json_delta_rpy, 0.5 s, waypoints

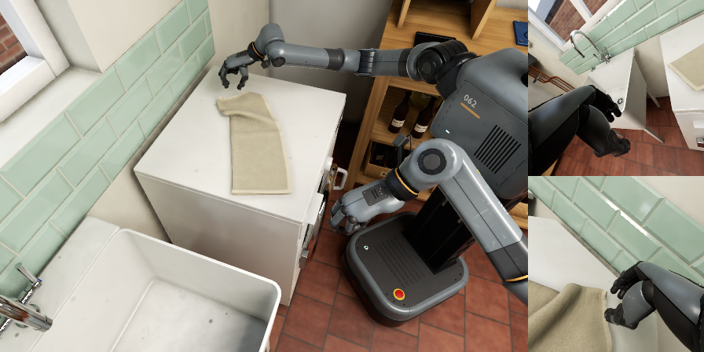R 534 -647 81, 18 -5 -98, 84 -51 18, 29, tips 17 24 124, 26 69 124, 6 70 124, -13 41 67. L 524 48 198, 2 0 -100, -98 19 -2, 42, tips 17 -13 124, 26 -72 125, 6 -72 125, -13 -40 67. Camera 832 295 825, -24 -56 -80, -91 42 -2

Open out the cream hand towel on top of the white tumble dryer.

{"right": {"position": {"x": -50.5, "y": 21.0, "z": 1.4}, "rotation": {"roll": 1.5, "pitch": 5.9, "yaw": 11.7}, "thumb": {"thumb_x": -0.1, "thumb_y": 0.1, "thumb_z": 0.0}, "index": {"index_x": 0.1, "index_y": -0.1, "index_z": 0.0}, "middle": {"middle_x": 0.0, "middle_y": 0.6, "middle_z": 0.1}, "ring": {"ring_x": -0.2, "ring_y": -0.3, "ring_z": -0.7}}, "left": {"position": {"x": -18.5, "y": -107.8, "z": -53.9}, "rotation": {"roll": -0.7, "pitch": -2.4, "yaw": -6.8}, "grip": 0.32, "thumb": {"thumb_x": 0.1, "thumb_y": -9.8, "thumb_z": -0.2}, "index": {"index_x": -0.2, "index_y": 3.2, "index_z": -0.2}, "middle": {"middle_x": 0.0, "middle_y": 2.1, "middle_z": 0.0}, "ring": {"ring_x": 0.0, "ring_y": 0.0, "ring_z": -1.0}}}
